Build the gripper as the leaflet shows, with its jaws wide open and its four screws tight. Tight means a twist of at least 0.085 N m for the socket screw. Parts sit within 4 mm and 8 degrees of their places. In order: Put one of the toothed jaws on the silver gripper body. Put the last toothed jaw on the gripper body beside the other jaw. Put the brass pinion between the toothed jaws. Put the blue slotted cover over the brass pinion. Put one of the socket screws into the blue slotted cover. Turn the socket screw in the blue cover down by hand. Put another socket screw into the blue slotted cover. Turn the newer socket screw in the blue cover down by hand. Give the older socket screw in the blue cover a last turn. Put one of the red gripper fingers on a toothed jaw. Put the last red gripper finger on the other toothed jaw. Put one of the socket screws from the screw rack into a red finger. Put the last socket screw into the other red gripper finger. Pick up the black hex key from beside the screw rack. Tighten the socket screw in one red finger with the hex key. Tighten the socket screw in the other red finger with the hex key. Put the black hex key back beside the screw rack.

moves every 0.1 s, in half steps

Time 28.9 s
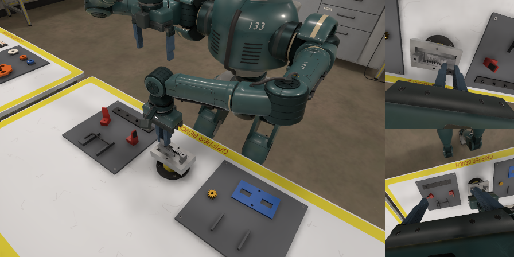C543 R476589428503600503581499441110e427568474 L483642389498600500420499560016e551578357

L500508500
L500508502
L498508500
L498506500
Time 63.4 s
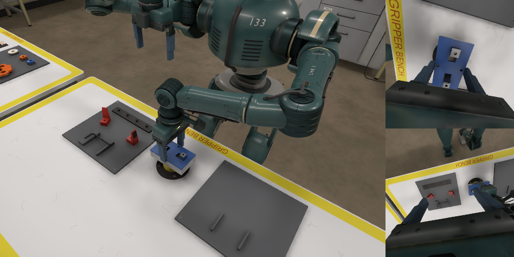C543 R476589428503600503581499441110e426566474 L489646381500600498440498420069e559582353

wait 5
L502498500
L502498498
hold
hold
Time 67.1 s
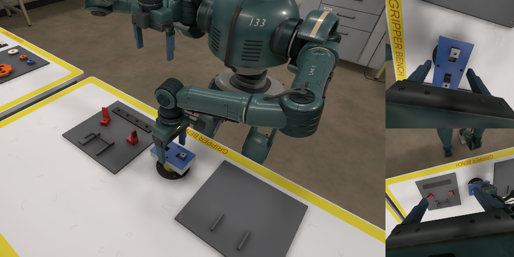C543 R476589428503600503581499441110e426567474 L489646381500600498440498420085e559582353

R491532497500500500460e497496523 L502464500
R489544494500500500460e496500527 L504448497
R487556494500500500460e496502529 L511444492
R485562492500500500460e496500531 L518444485
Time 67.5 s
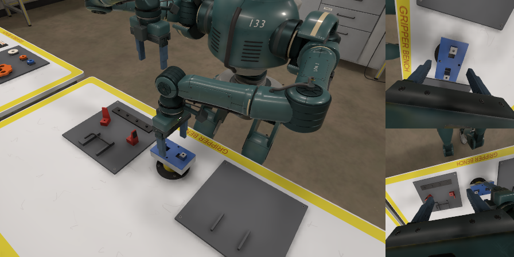C543 R474597427503600503581500441079e426567479 L489637380500600498441498420085e561577352

R483564494500500500460 L531458475
R483562494498500500461 L541472466
R483562494 L550482458
R483564494500500500500 L556486455
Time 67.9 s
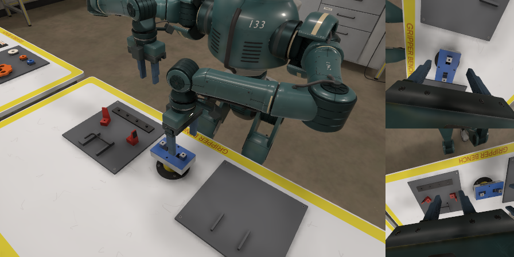C543 R470611425503600502581499441043e425572484 L497629375500600498441498420085e571574348

R483564494e498524510 L558490455e564490482
R485566492 L558488455
R487566492 L558488455
R487566494 L560486453
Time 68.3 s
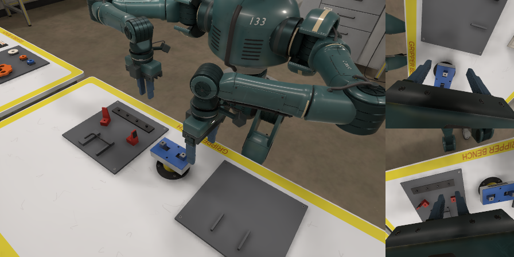C543 R466627424503600503581499441026e424578485 L511626364500600498440498420085e585573345

R489562494 L558482453
R491562495 L556484457
R492566499 L556484457
R494570503 L558482455
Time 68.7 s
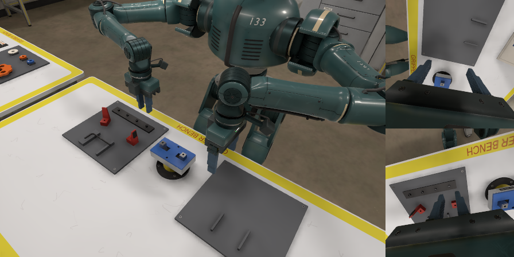C543 R464641423503600503581499441026e424584486 L524623354500600498440498420085e600572345

R498562500 L553484460
R502550498 L546488467
R502534498 L533492479
R502520500 L522496487
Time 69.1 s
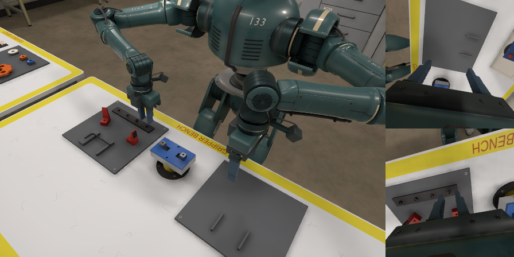C543 R464652423503600503581500441026e425589486 L534620347500600498441498420085e610572347

R500510500 L511498494
hold
R500500500
hold
hold
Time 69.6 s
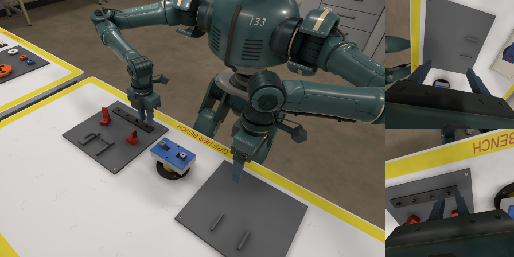C543 R464653423503600503581499441026e425589486 L535619347500600498440498420085e611572347

hold
R498502500
R498506500
R498510500
R498512500
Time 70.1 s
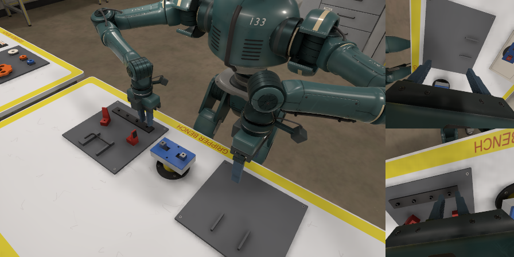C543 R464654423503600503581499441026e425590486 L535619347500600498441498420085e611572347

R498512500
R498512500
R500510500
R498510498
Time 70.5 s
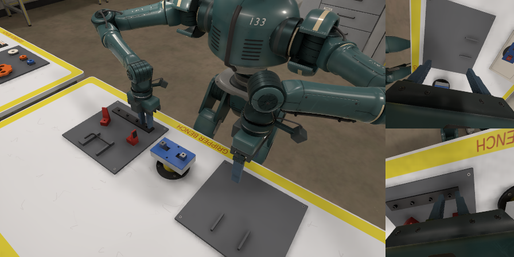C543 R464657423503600503581499441026e425591486 L535619347500600498440498420085e611572347

R498508498
R498506498
hold
R500502500
hold
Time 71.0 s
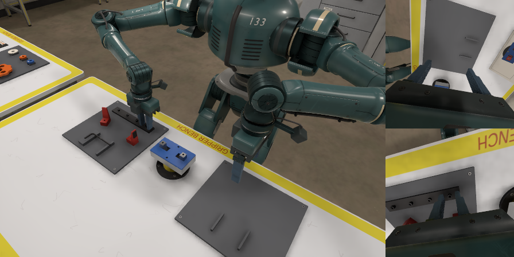C543 R463658422503600503581499441026e425591486 L535619347500600498440498420085e611572347

R500504502
R500504500
hold
R502502498
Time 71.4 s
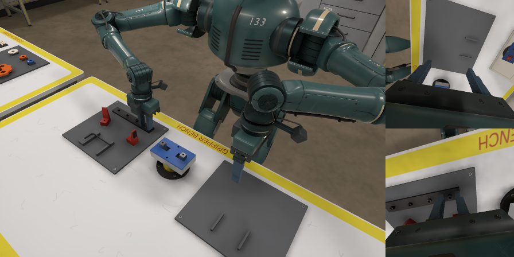C543 R463659422503600503581499441026e425592486 L535619347500600498440498420085e611572347

hold
R500502500
R500504500
hold
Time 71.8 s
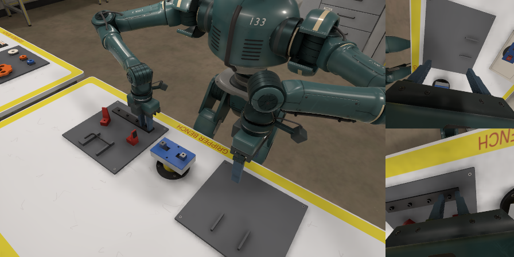C543 R463659422503600503581499441026e425592486 L535619347500600498440498420085e611572347

R500500500
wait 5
R500498502
R498498502
hold
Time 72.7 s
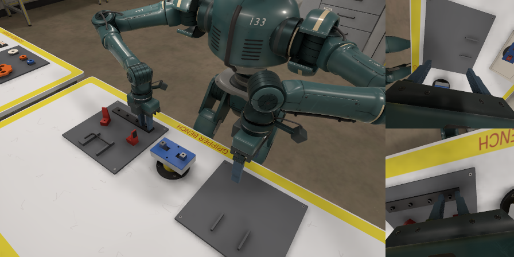C543 R463659423503600503581499441026e425592486 L535619347500600498441498420085e611572347

hold
hold
R500500500500500500474
hold
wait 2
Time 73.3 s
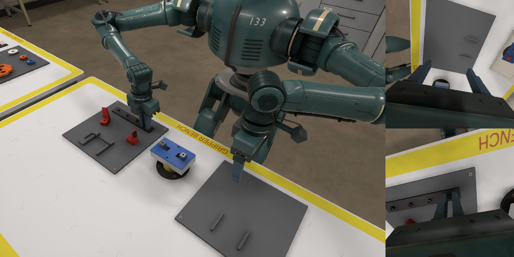C543 R463659423503600503581499441009e425592486 L535619347500600498440498420085e611572347

hold
hold
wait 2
R500490500
R500480500
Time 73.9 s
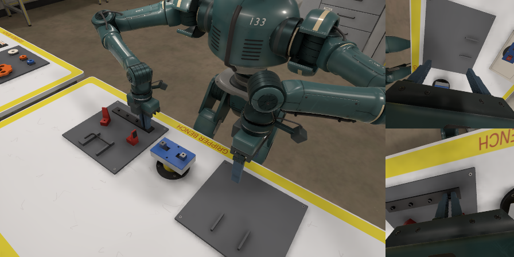C543 R463659423503600503581499441008e425591486 L535619347500600498440498420085e611572347

R501464496
R503448491
R508436485
R511434478
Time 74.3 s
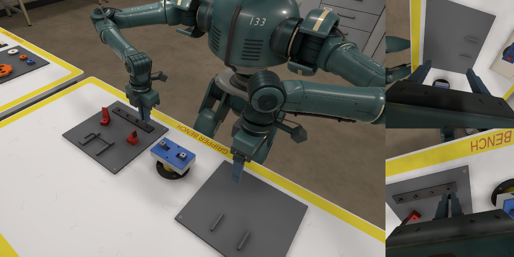C543 R464648421503600502581499441008e425588485 L535619347500600498440498420085e611572347

R516440469
R518452461
R521466448
R525478440
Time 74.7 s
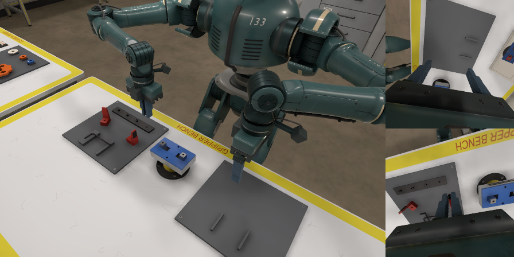C543 R467638414503600503581499441008e426584474 L535619347500600498441498420085e611572347

R528488431
R530492427
R530492427
R530492427
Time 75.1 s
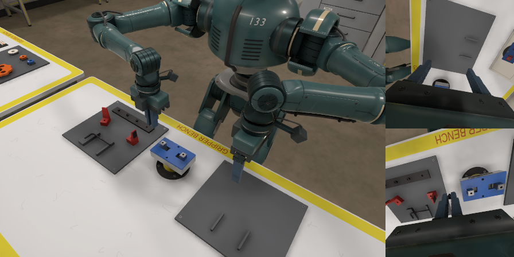C543 R474635399503600503581500441008e431584458 L535619347500600498440498420085e611572347

R530492429
R532494431
R533504434
R531514439
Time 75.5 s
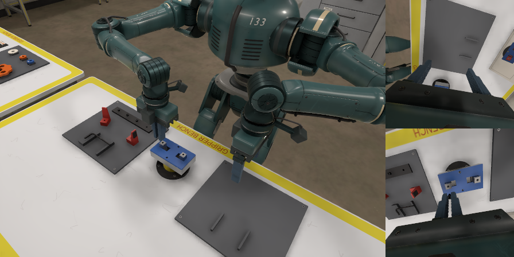C543 R481634382503600503581500441008e440583444 L535619347500600498440498420085e611572347

R528526455
R522532470
R512530486
R504522497
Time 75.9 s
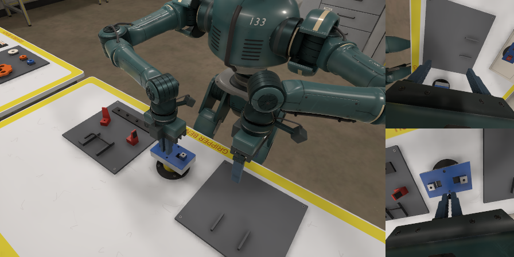C543 R486640375503600503581500441008e445586438 L535619347500600498440498420085e611572347

hold
hold
R500500500
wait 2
R500502500
R502504500
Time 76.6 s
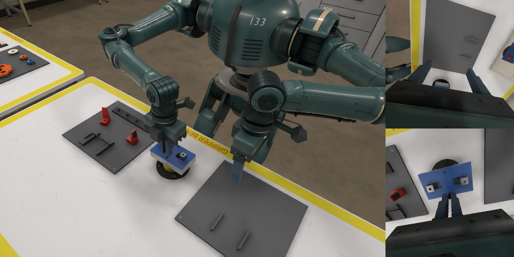C543 R486641375503600503581499441008e445587438 L535619347500600498440498420085e611572347

R500504500
R500504500
R498506500
R498506500
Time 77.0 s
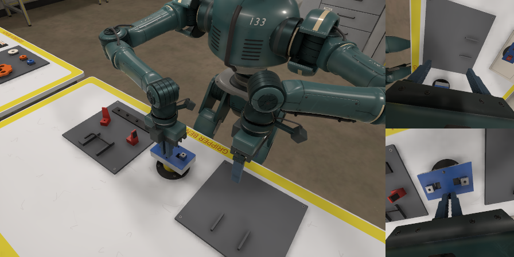C543 R486643375503600503581499441008e445587438 L535619347500600498441498420085e611572347

R498506500
R500504500
hold
R500502500
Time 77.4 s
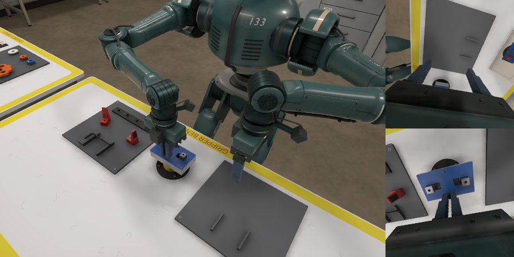C543 R486643375503600503581499441008e445587438 L535619347500600498441498420085e611572347

hold
R500502500
R500502500
hold
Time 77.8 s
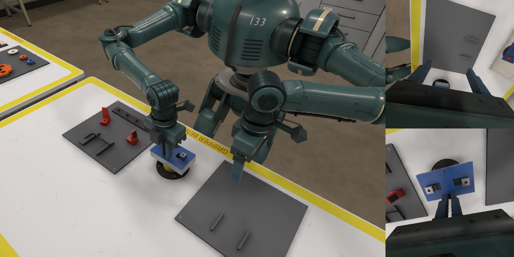C543 R486644375503600503581499441008e445588438 L535619347500600498441498420085e611572347

R500502502
hold
R500502500
R500502500
R500502500
R500500500
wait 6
R500500498
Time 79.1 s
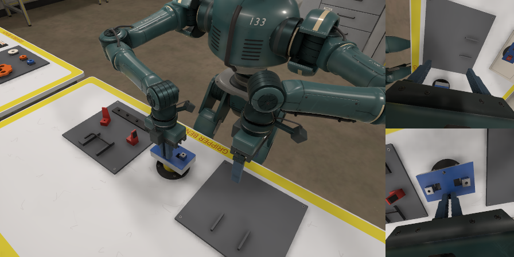C543 R486644376503600503581499441008e445588438 L535619347500600498440498420085e611572347

hold
R500502498
hold
R500502500
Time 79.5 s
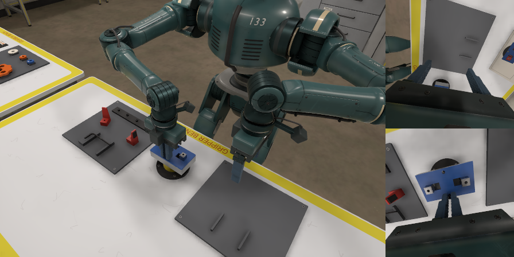C543 R486644375503600503581499441008e445588438 L535619347500600498440498420085e611572347

R500502500
hold
R500502500
R498502500
R498502500
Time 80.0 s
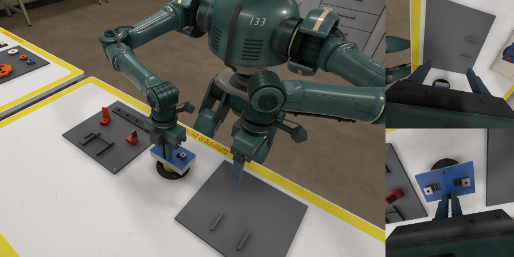C543 R486645375503600503581499441008e445588438 L535619347500600498440498420085e611572347

R500502498
R500504498
hold
R500502500
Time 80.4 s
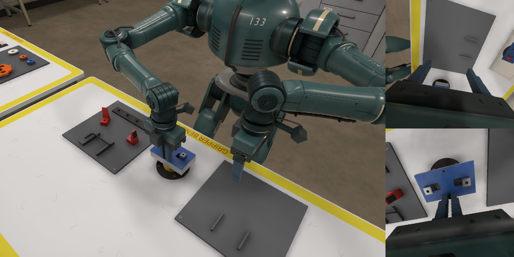C543 R486646375503600503581499441008e445588438 L535619347500600498440498420085e611572347

R500502500
R500502500
R502502500
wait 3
R500504500
hold
hold
R502504502
hold
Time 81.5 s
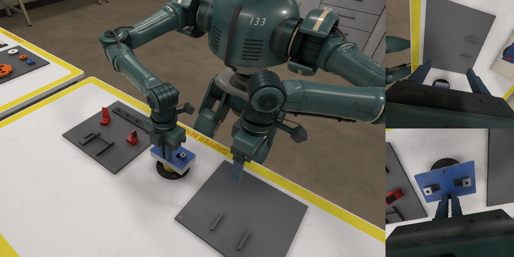C543 R486646375503600502581499441008e445589438 L535619347500600498440498420085e611572347

hold
R502506502
hold
hold
R500500500500500500500
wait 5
R500500500500500500506
hold
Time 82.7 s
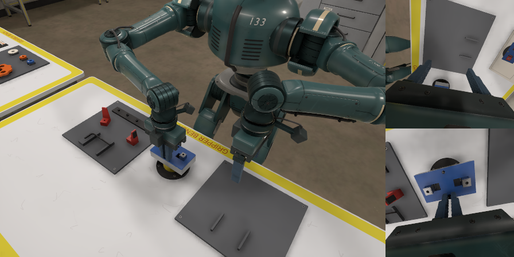C543 R486646375502600502581499441008e445589438 L535619347500600498441498420085e611572347

hold
hold
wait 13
R500500500500506500500
R500500500500518500500
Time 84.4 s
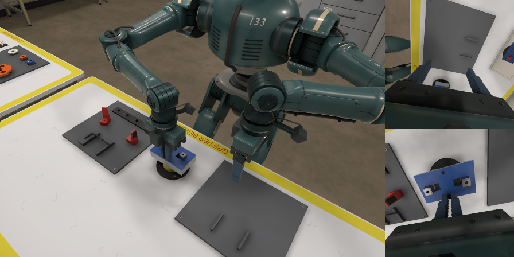C543 R486646375502600502580499440009e445589438 L535619347500600498440498420085e611572347

R500500500500528500500
R500500500500530500500
R500500500500530500500
R500500500500530500500
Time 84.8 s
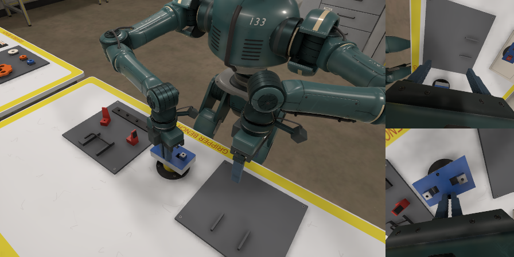C543 R486646375503600502563499422009e445589438 L535619347500600498440498420085e611572347

R500500500500532500500
R500500500500532500500
R500500500500530500500
R500500500500530500500
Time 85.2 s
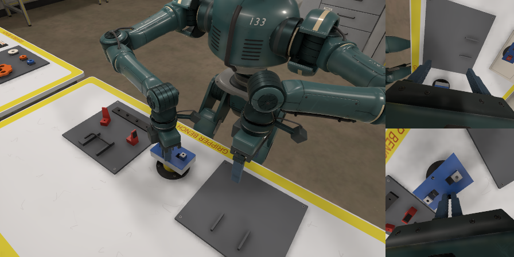C543 R486646375503600501543500410009e445589438 L535619347500600498440498420085e611572347

R500500500500530500500
R502500500500530500500
R502500498500530500500
R502500498500530500500
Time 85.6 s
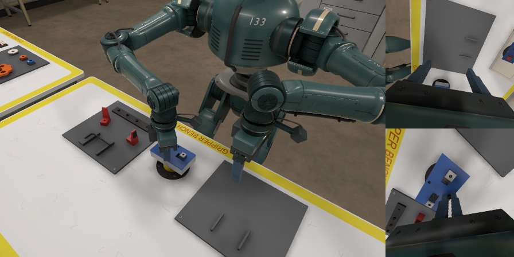C543 R486646375503600501524500403009e445590438 L535619347500600498440498420085e611572347

R500500500498530498500
R500500500498530498500
R500500500500532500500
R500500500500532500500
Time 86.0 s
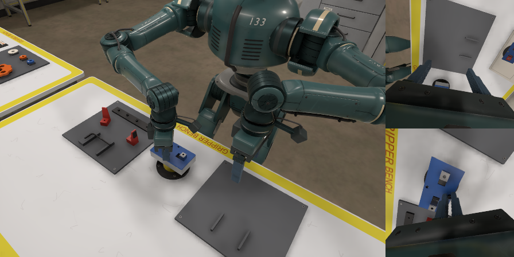C543 R486646375503600499501499400009e445591439 L535619347500600498441498420085e611572347

R500500498500524500500
R500500498500512500500
hold
hold
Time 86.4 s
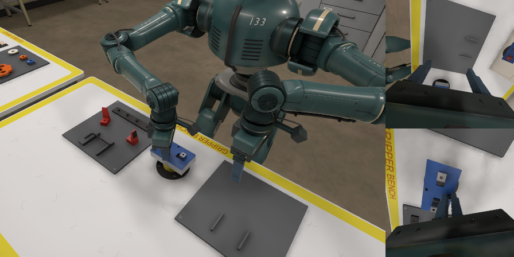C543 R486646375503600499489500401009e445591439 L535619347500600498440498420085e611572347

R500500500498502500500
R500500500498526500500
R500500500500554500500
R500500498500570500500
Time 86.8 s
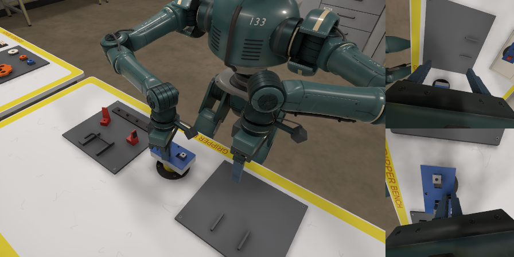C543 R486646376503600498463499407009e445591439 L535619347500600498440498420085e611572347

R500500498500572500500
R500500498500572500500
R500500498498572500500
R500500498498574500500
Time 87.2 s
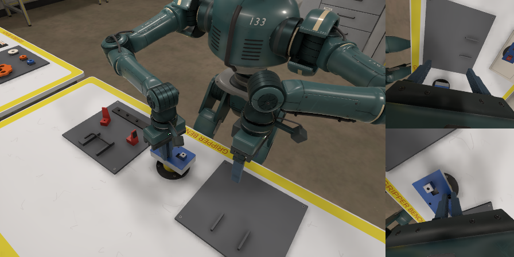C543 R486646376502600497425499434009e446593439 L535619347500600498440498420085e611572347

R500500498498574500500
R500500498500572500500
R502500498500572500500
R502500498498572500500
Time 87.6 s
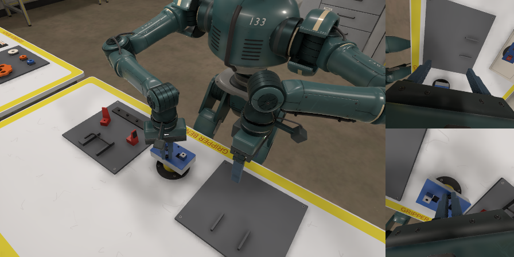C543 R486646376500600497401499483009e446594439 L535619347500600498440498420085e611572347

R502500498498572500500
R500500498498574500500
R500500498500574500500
R500500498500572500500
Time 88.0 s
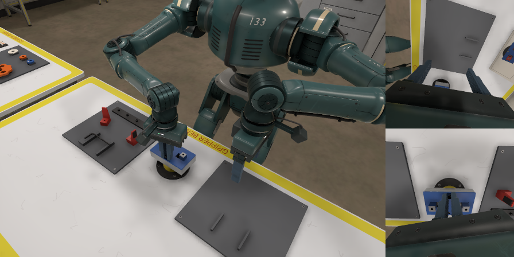C543 R486646376498600497410499543009e446596439 L535619347500600498441498420085e611572347

R499500496498572500500
R499500496498572500500
R499500496498572500500
R499500496500572500500
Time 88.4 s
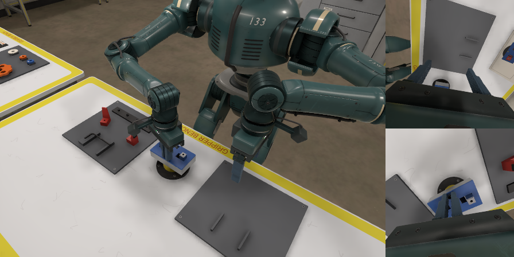C543 R486646376496600499445499583009e447598439 L535619347500600498440498420085e611572347

R500500498500572500500
R500500498498572500500
R500500498498574500500
R500500498500572500500
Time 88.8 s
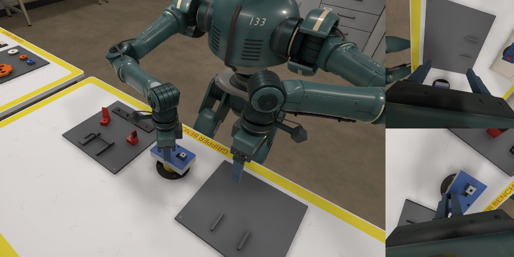C543 R486646375496600501495499600009e448601439 L535619347500600498440498420085e611572347

R500500498500572500500
R500500498498574500500
R500500498498572500500
R500500498500568500500
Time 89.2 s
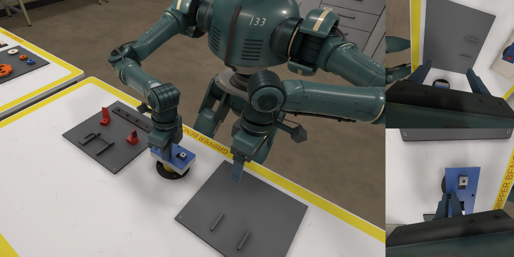C543 R486646375497600502547500588009e449603439 L535619347500600498440498420085e611572347

R500500498500546500500
hold
hold
R500500500500500500514
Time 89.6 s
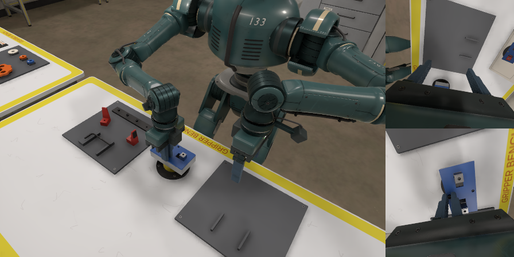C543 R486646375497600503559499581010e450604439 L535619347500600498440498420085e611572347

R500500500500500500507
hold
hold
hold
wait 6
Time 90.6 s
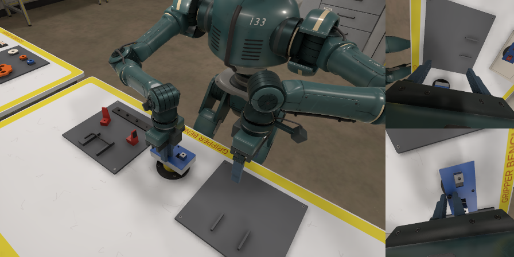C543 R486646375497600503559499581016e450604439 L535619347500600498440498420085e611572347

R500500500500488500500
R500500500500464500500
R500500500500446500500
R498500500500440500500
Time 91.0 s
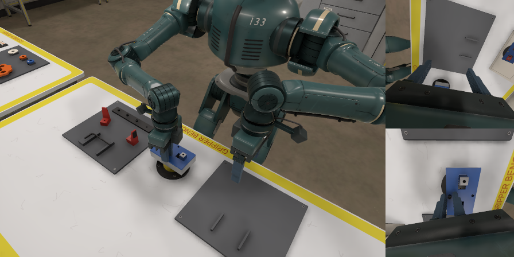C543 R486646375496600502534499594016e449603439 L535619347500600498440498420085e611572347

R498500500500438500500
R500500500500438500500
R500500500500438500500
R500498500500438500500
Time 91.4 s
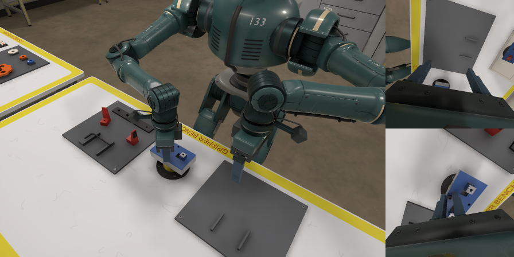C543 R486646375496600500488499599016e448600439 L535619347500600498440498420085e611572347

R500500500500438500500
R500500500500438500500
R498500500500438500500
R498500500500438500500
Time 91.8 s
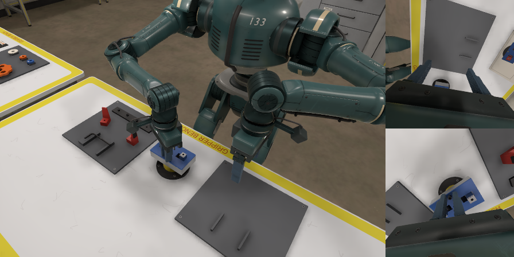C543 R486646375496600499449499586016e447598439 L535619347500600498440498420085e611572347

R500500500500438500500
R500500500500438500500
R500500500500438500500
R500500500500438500500
